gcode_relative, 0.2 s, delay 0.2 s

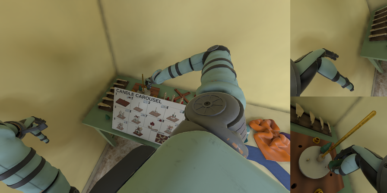R 466 -455 111, 3 -2 -100, 97 -24 3, 17, tips 13 24 105, 21 53 106, 5 54 105. L 441 154 264, 0 0 -100, -100 0 0, 81, tips 13 10 103, 18 -89 104, 3 -90 105. Base. Head -41 49. Camera 72 -54 666, 47 -43 -77, -66 -75 3

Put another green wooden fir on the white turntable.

T1 G91 G1 X0.0 Y0.0 Z0.0 A0.0 B0.0 C0.0 S2.1
